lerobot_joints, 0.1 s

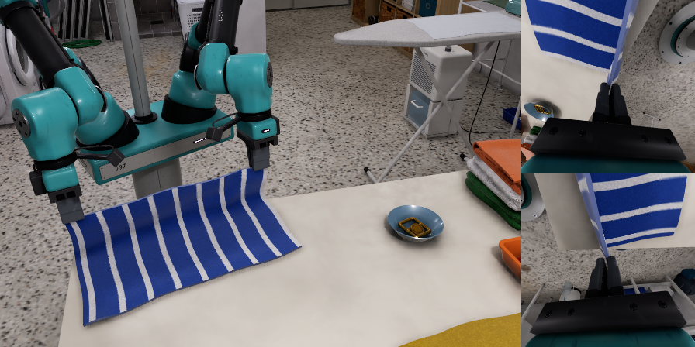R joints 6 24 108 -31 42 -64, 595 -395 988, 14 -2 -99, 97 -17 14, 4. L joints -29 45 92 -27 49 -53, 660 -16 988, 13 -2 -99, -98 17 -13, 4. Camera 1377 -511 1513, -69 48 -54, 58 81 -2
{"right_j1.pos": 5.5, "right_j2.pos": 24.5, "right_j3.pos": 107.8, "right_j4.pos": -31.2, "right_j5.pos": 41.6, "right_j6.pos": -64.4, "right_grip.pos": 5, "left_j1.pos": -28.6, "left_j2.pos": 45.2, "left_j3.pos": 91.9, "left_j4.pos": -27.4, "left_j5.pos": 48.5, "left_j6.pos": -53.2, "left_grip.pos": 4}

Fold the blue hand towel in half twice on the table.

{"right_j1.pos": 5.5, "right_j2.pos": 28.7, "right_j3.pos": 99.6, "right_j4.pos": -29.8, "right_j5.pos": 44.1, "right_j6.pos": -66.8, "right_grip.pos": 7, "left_j1.pos": -27.6, "left_j2.pos": 49.4, "left_j3.pos": 82.5, "left_j4.pos": -26.3, "left_j5.pos": 52.0, "left_j6.pos": -56.6, "left_grip.pos": 7}
